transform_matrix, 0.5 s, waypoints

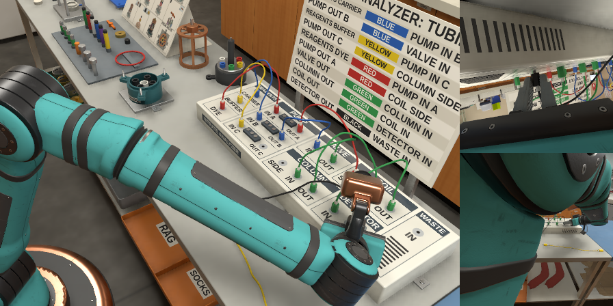R 667 -556 82, 79 42 -46, -47 88 0, 14. Camera 105 -848 769, 48 59 -65, 78 -63 0
matrix: -0.401 -0.471 0.786 0.667 -0.217 0.882 0.418 -0.556 -0.890 -0.003 -0.456 0.082; gripper: 0.014

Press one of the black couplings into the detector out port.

matrix: -0.410 -0.472 0.780 0.666 -0.217 0.881 0.420 -0.555 -0.886 0.003 -0.464 0.070; gripper: 0.000
